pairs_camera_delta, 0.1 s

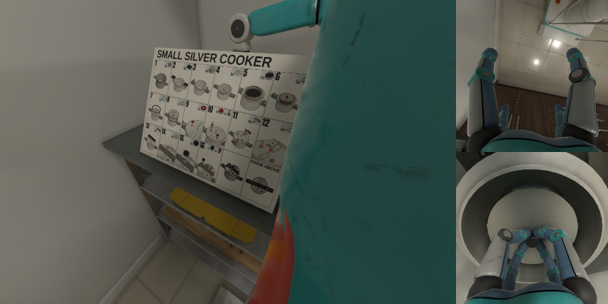R 42 -196 582, 0 78 62, -99 -11 13, 16, tips 0 -13 122, 13 0 123, 0 17 123, -16 0 123. L -342 249 -100, 0 79 61, 87 -31 40, 126, tips 0 73 123, 73 0 123, 0 -73 123, -73 0 123. Base. Head -60 38. Camera 296, 0 -79 -62

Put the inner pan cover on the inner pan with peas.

R: position x=+0 y=+1 z=+1 grip=-15 thumb thumb_x=-1 thumb_y=+9 thumb_z=-5 index index_x=-15 index_y=+4 index_z=-9 middle middle_x=-4 middle_y=-21 middle_z=-12 ring ring_x=+21 ring_y=+4 ring_z=-12 | L: position x=+0 y=+0 z=+0 | base forward=+0 left=+0 turn_left=+0.0 | head pan=+0.2 tilt=+0.0
